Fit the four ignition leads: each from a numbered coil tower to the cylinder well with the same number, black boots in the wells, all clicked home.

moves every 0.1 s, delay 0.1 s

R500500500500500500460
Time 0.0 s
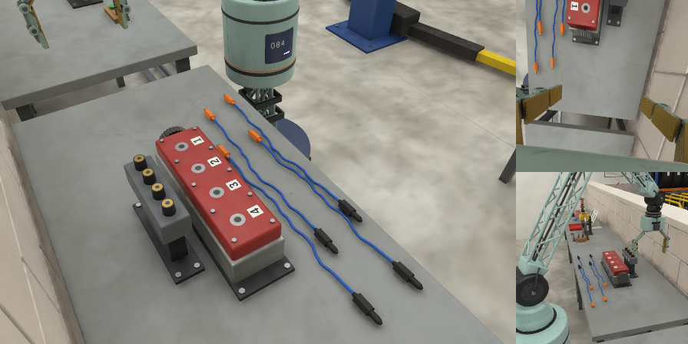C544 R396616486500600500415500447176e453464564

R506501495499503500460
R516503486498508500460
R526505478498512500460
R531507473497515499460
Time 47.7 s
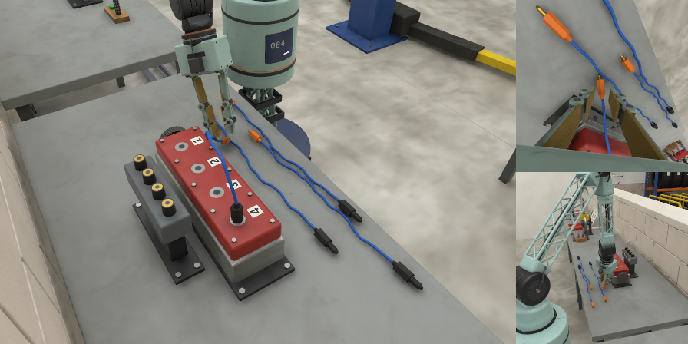C544 R473683478519591463592470473036e463488526

R500514497
R500507498
R500502500
hold
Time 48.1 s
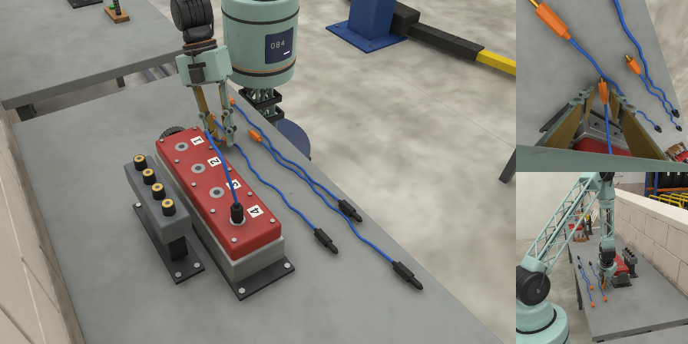C544 R473688477519591463592470473036e461493520

hold
R500500500500500500464
hold
hold
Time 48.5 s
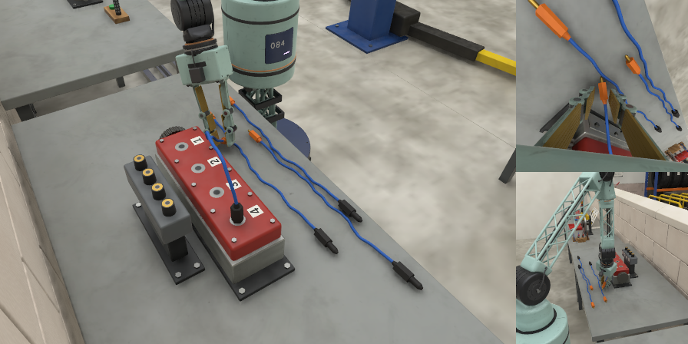C544 R473687477519591463592470473034e461493520

hold
hold
hold
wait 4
R504489502
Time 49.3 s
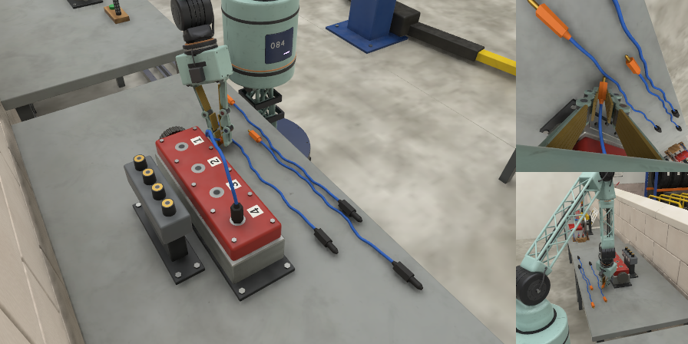C544 R473687477519591463592470473016e462493520

R508477505500498501500
R510467507500491502500
R511465506499484503500
R511466507499481503500
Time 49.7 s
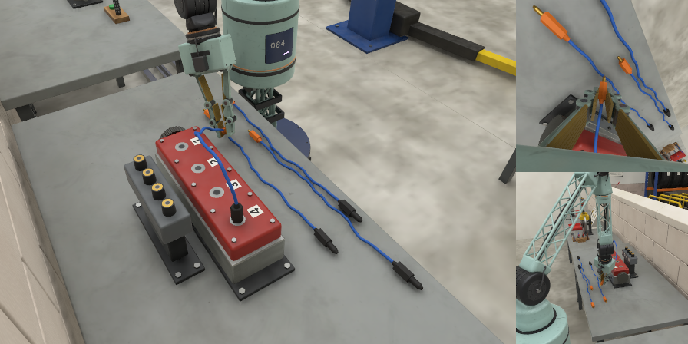C544 R476679479519591463594472479016e466485527

R512466507499481503500
R512467505499481503500
R512467503498481503500
R512467500497481504500
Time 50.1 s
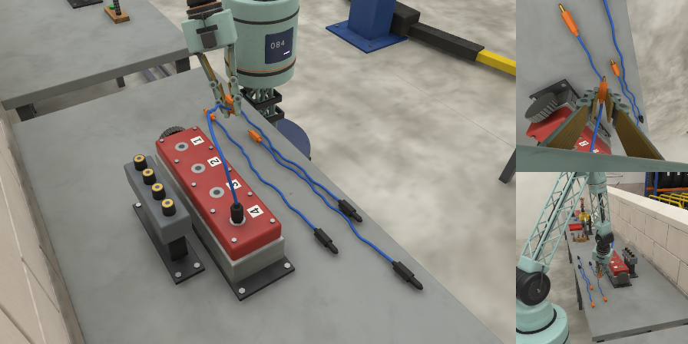C544 R481663482523591467597478506016e472473540

R512467498497481505500
R510468497497482506500
R507469495497482507500
R505470492497483507500
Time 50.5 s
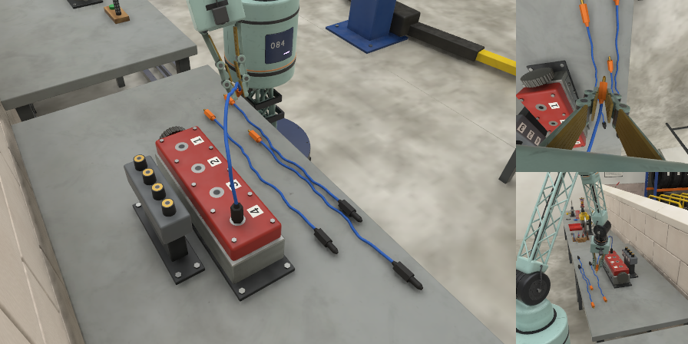C544 R486649482524592469593487534016e479463553

R505471489497483508500
R504473485497483509500
R504475484497484510500
R503477482496485510500
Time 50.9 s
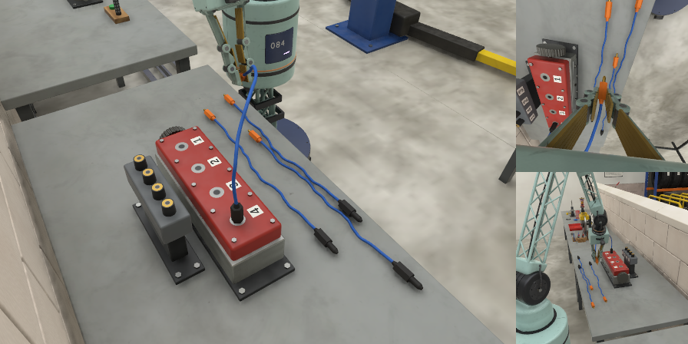C544 R488636477520594471582500558016e486457562

R502478481496485511500
R500479478496485511500
R500479476496485512500
R500480475497486512500
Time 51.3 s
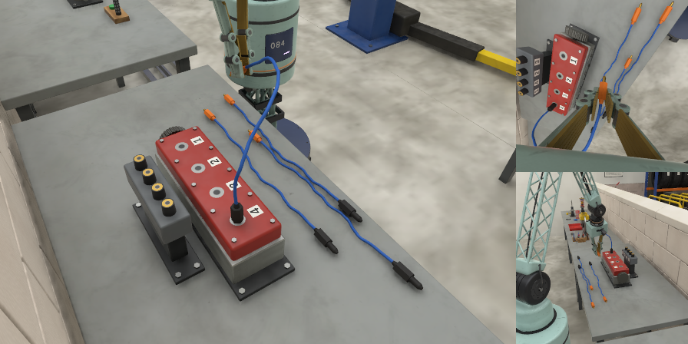C544 R488626469512595470565515575016e492454566

R500481473496486513500
R497484472496486513500
R496485472496487513500
R496486471496487514500
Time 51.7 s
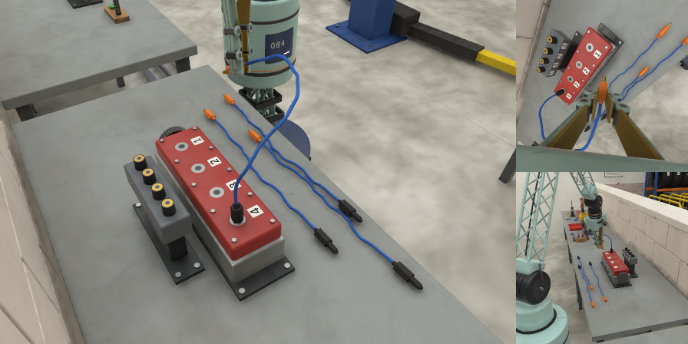C544 R488618457502595468542529586016e496454566

R496485472496487514500
R497484471496487514500
R497484471496487515500
R498484471497488515500
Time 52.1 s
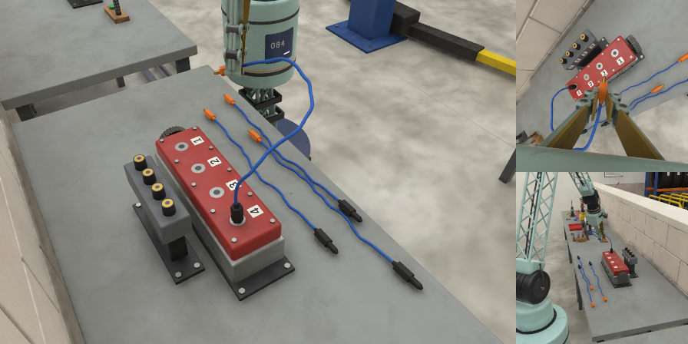C544 R486611444490592463517538591016e500455564

R497484470497488515500
R495485469498488516500
R493488468499489516500
R490490466500490517500
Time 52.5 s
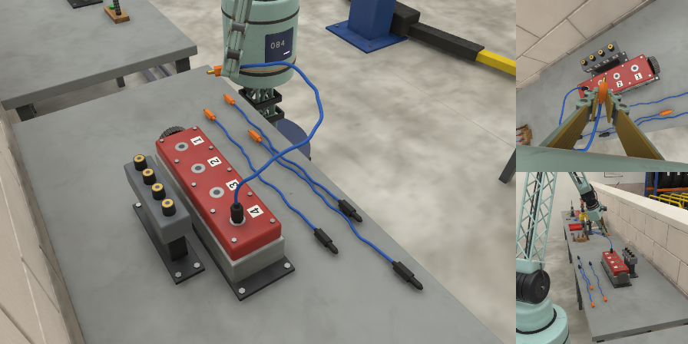C544 R485604431478588458491541591016e504457559

R486494465501490517500
R482501466502491517500
R480509469504491517500
R479516474505492517500
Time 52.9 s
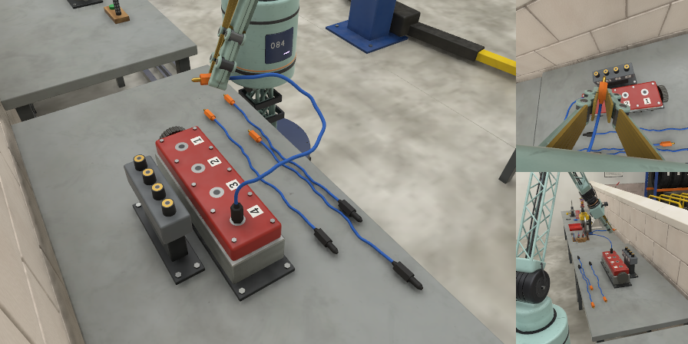C544 R480602417465583457468532589016e507463549

R478521479507492517500
R479524483508493517500
R479528485508494516500
R476533486506495512500
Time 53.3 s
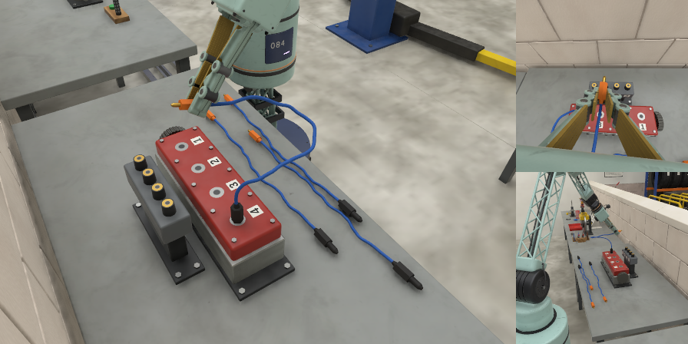C544 R472608407453579461453515587016e508474534

R471538485503497507500
R470540484501499503500
R474539484
R480533489
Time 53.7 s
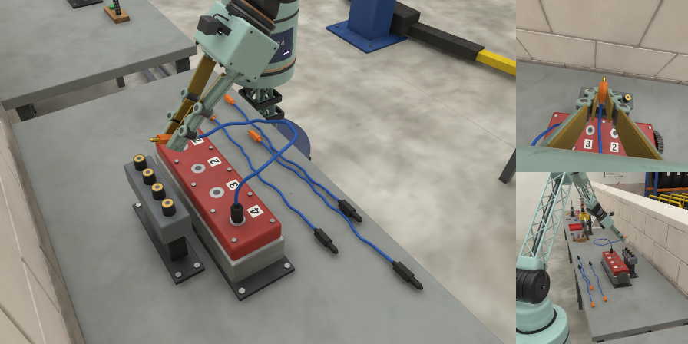C544 R459625399444575465447500585016e506486519

R487526494
R494513498
R498505501
hold
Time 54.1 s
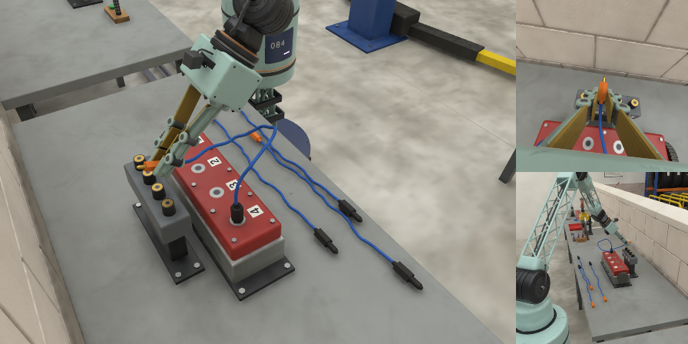C544 R453635395444574464446500584016e503493513

hold
hold
hold
R500500500498503493500
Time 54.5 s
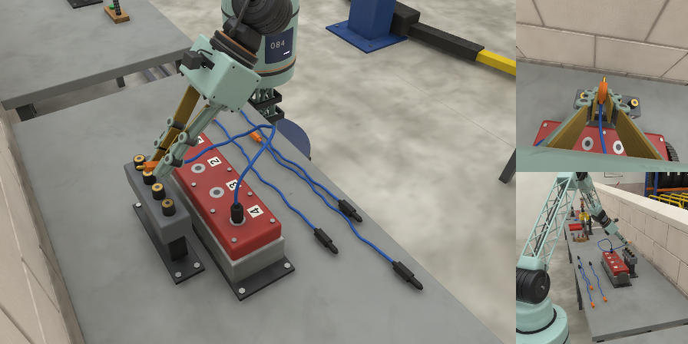C544 R453635395444574464446500584016e502493513

R499499500495507486500
R498498501495508482500
R499497500495507481500
R498496500495508482500
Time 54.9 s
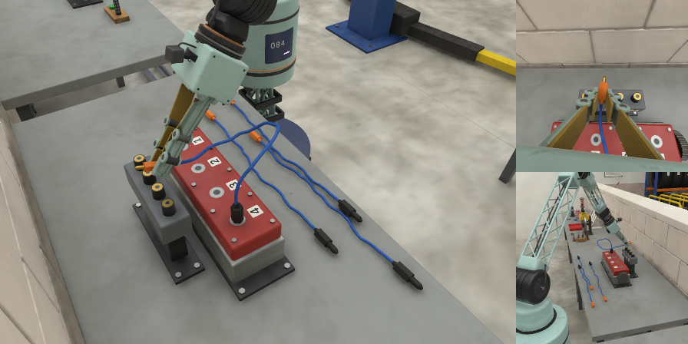C544 R453635395455582464457515589016e498491515

R498496500495508482500
R499497500496508482500
R499497500497508481500
R499497500497509481500
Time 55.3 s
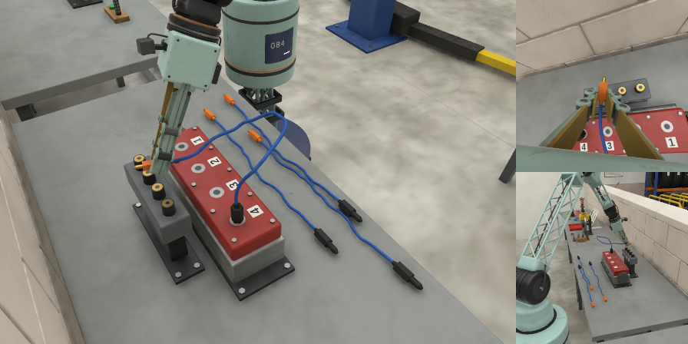C544 R452634396471589463474530592016e490488519

R498497499496509482500
R499496499496508482500
R499496500496508482500
R499497500495508481500
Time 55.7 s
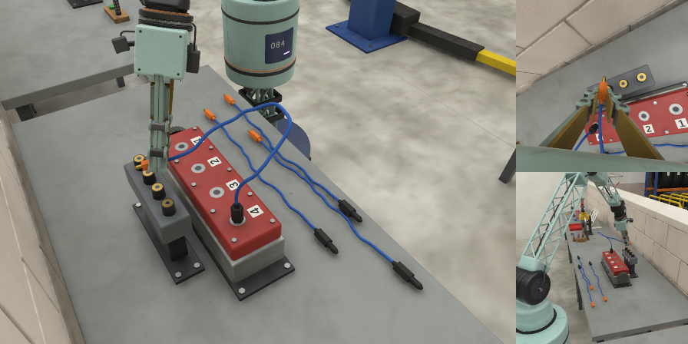C544 R452633395489592462496538592016e482487521

R498497499494508482500
R498497498494508482500
R498498498493509482500
R497498498493509483500
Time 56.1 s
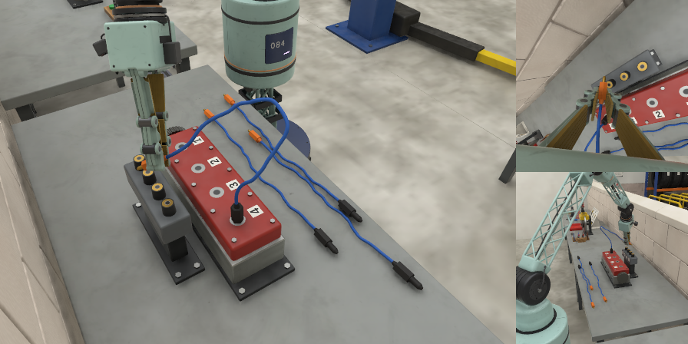C544 R451632395505590456515542589016e473486524

R498498499492509484500
R498500499493510484500
R497501498493510484500
R497501499493510484500
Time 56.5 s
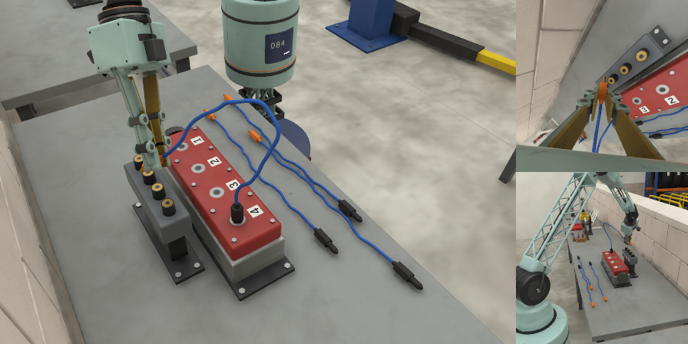C544 R450632395519581445542544580016e466486526

R497500499493510484500
R498501499493510483500
R498503499494509483500
R497503499494508483500
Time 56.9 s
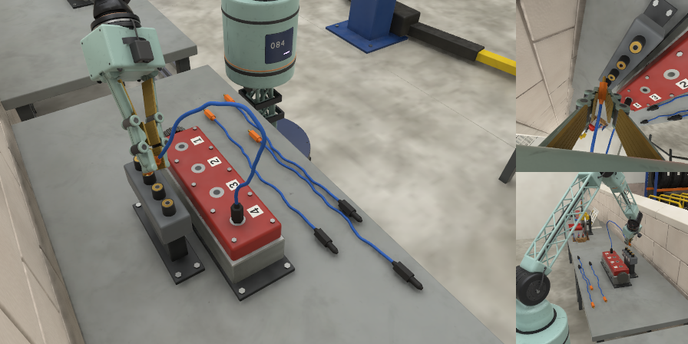C544 R449633394527571435563538568016e460488526

R497502499495508483500
R498502499495507482500
R499502500495507482500
R498503500495507482500
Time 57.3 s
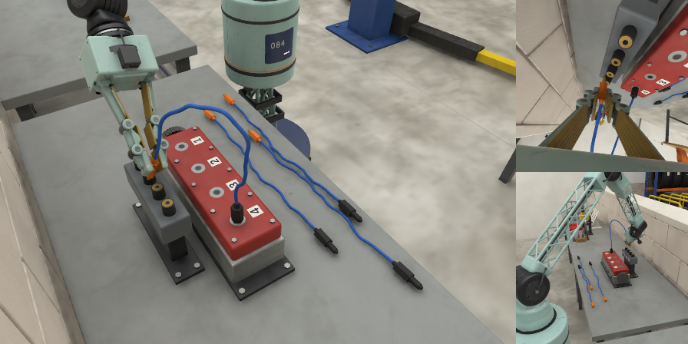C544 R448633394535558426579524556016e453493525

R498504500495507482500
R498503500495506482500
R499503500496505483500
R500501500497502489500
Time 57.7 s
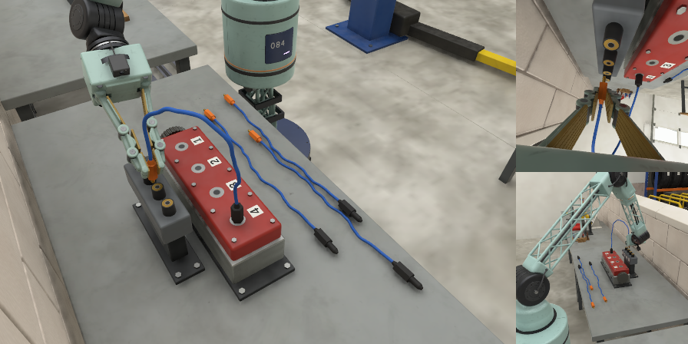C544 R447635394540543419588505547016e446499522

hold
R500500500
R501500500500500500500
hold
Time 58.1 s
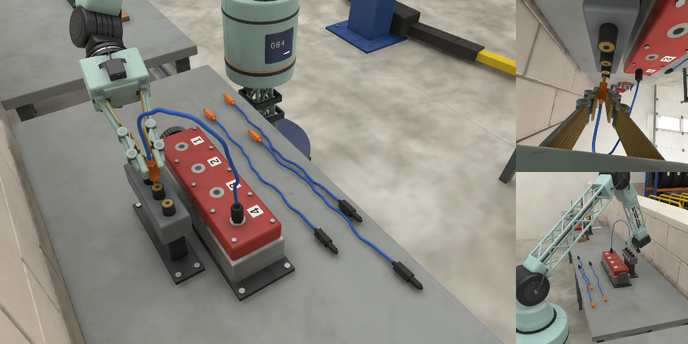C544 R447635394542539418589500546016e443503520

hold
R500502500499500499500
R501505500498500499500
R501507500498500499500
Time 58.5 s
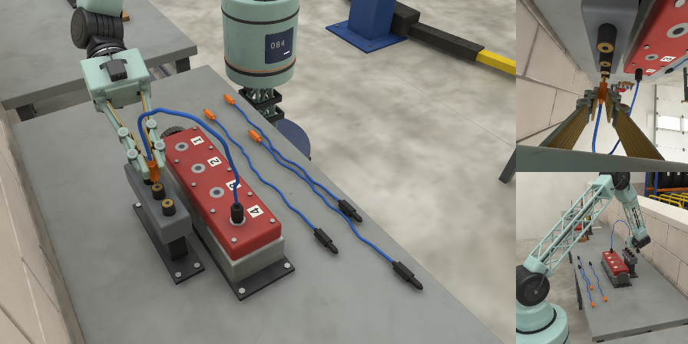C544 R448635394542538418589500546016e443503520

R501508500
R500508500
R500509500
R500509500
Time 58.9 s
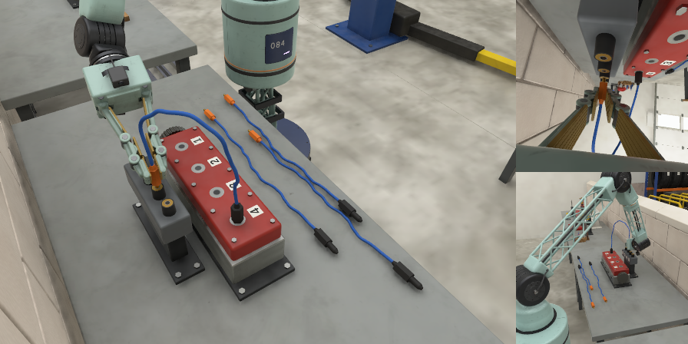C544 R448639394543536417589500546016e441506518

R500510500
R501510500
R501512499
hold
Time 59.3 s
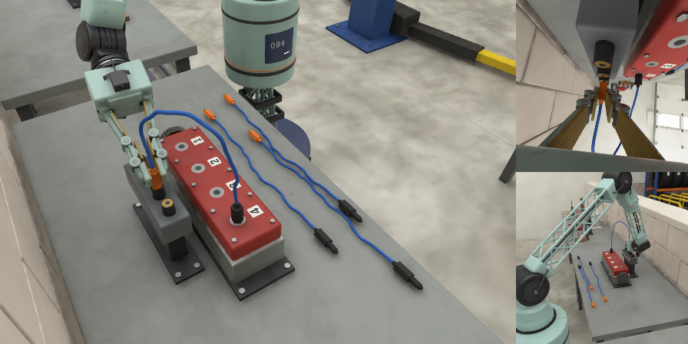C544 R448641394543536417589500546016e440508517

hold
hold
R502504500
R502501500
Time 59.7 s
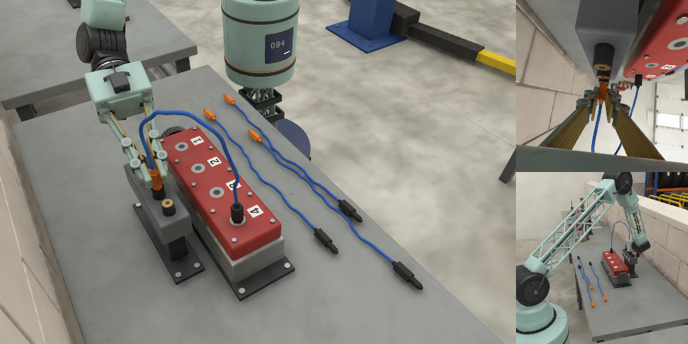C544 R448641394543536417589500546016e440509516

hold
hold
R501506500
R502509500
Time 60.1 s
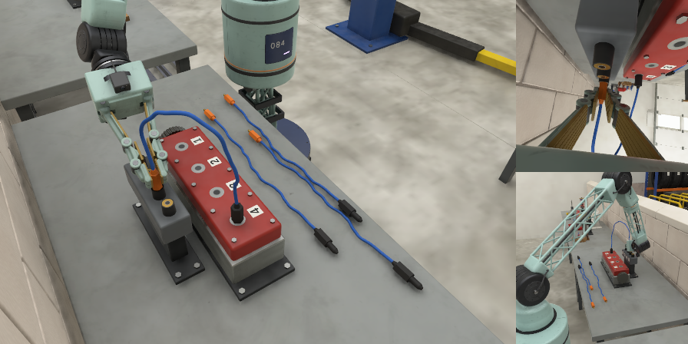C544 R448641394542536417589500545016e441508517

R502510500
hold
hold
R502506499502500500519
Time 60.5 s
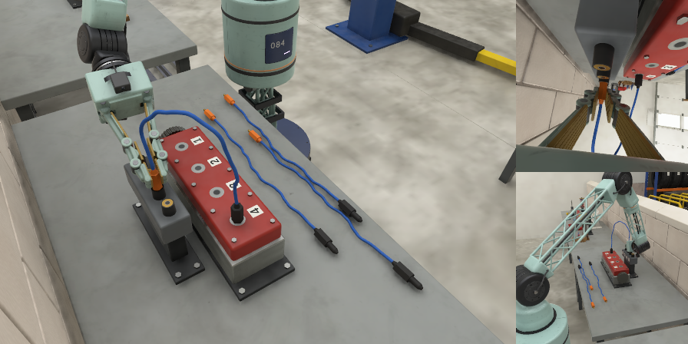C544 R448641394542535417589500545016e440509516

R502503499
R502501499
hold
hold
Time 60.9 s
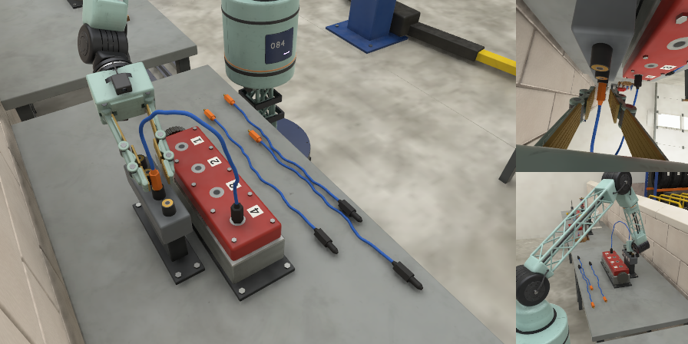C544 R449642394542536417589499545036e441509516

hold
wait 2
R494495510500500500503
R487490521
R482485534
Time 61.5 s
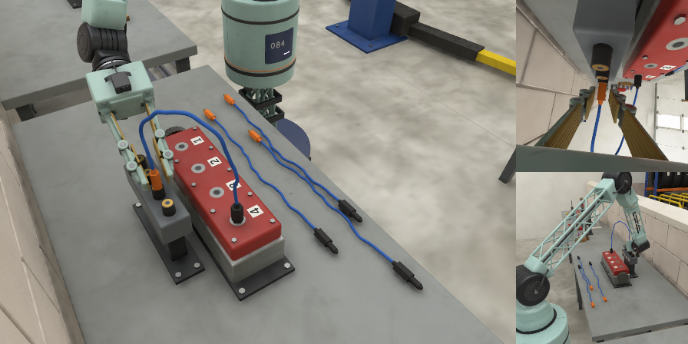C544 R448642394542537417589499545036e440508517

R482484540
R489483546502500499500
R501484547505501499500
R522487543507500499500
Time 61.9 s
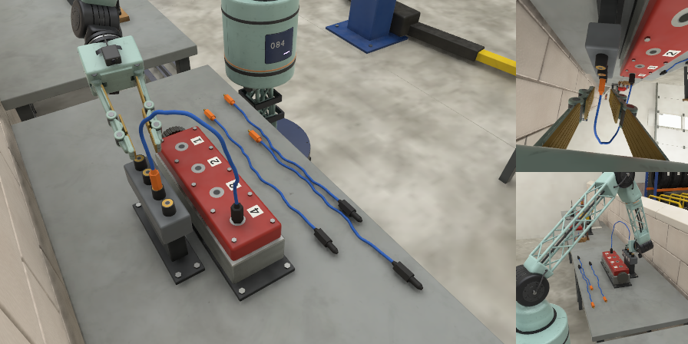C544 R440635412541537417590499544039e436498529

R537490536509499499500
R547493529509498499500
R551494525509497499500
R553497521509496499500
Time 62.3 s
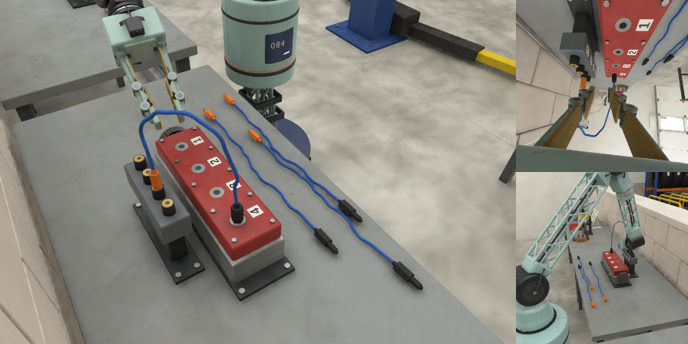C544 R454630429540545420591494542039e445484538

R554500517508496500500
R555502512507495501500
R556503508507494501500
R556505502506494501500
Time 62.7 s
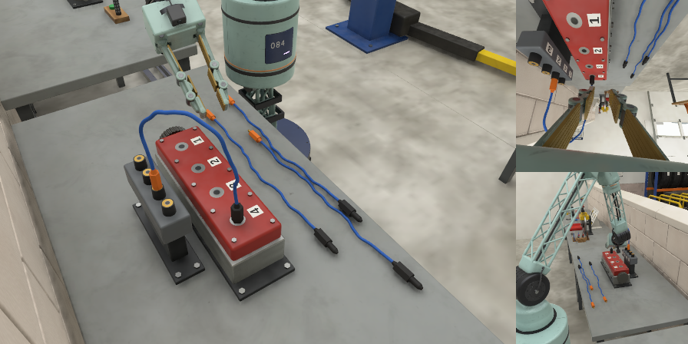C544 R476629437542553426589490544039e460476541

R556507497505494501500
R554509490504493502500
R551510484503494502500
R548511479502495502500
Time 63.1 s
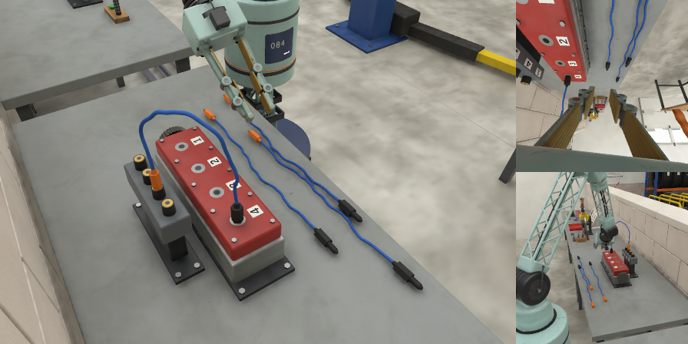C544 R498632436546559433586488549039e475474537

R545512477502495502500
R543513474501496503500
R541513470500497503500
R541514468499497503500
